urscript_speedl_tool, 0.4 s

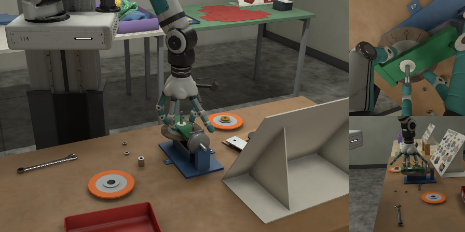R 21 570 1109, 0 100 0, -88 0 -48, 62, tips 0 -39 147, 113 -37 129, 23 32 147, -23 32 147, -113 -37 129. Camera 664, 0 45 89, 100 -1 0

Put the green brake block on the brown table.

speedl(in_tool([0.000, 0.000, 0.025, 0.00, 0.00, 0.00]), a=5)
rq_move(154)
set_thumb([0.000, 0.000, 0.000])
set_index([0.000, 0.000, 0.000])
set_middle([0.000, 0.000, 0.000])
set_ring([0.000, 0.000, 0.000])
set_little([0.000, 0.000, 0.000])
